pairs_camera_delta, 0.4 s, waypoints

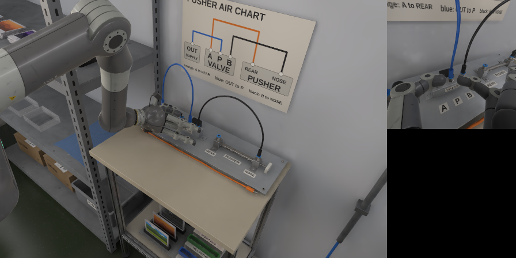R -41 -46 1106, 83 -2 56, 47 59 -66, 22, tips 0 -24 158, 30 124 158, 0 22 160, -30 121 160. Camera 752, 5 -78 -63

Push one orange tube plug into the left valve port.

position x=-53 y=-11 z=-32 rotation rx=-0.4 ry=+0.1 rz=+19.5 thumb thumb_x=+0 thumb_y=+0 thumb_z=+0 index index_x=+0 index_y=+0 index_z=+0 middle middle_x=+0 middle_y=+0 middle_z=+0 ring ring_x=+0 ring_y=+4 ring_z=-4
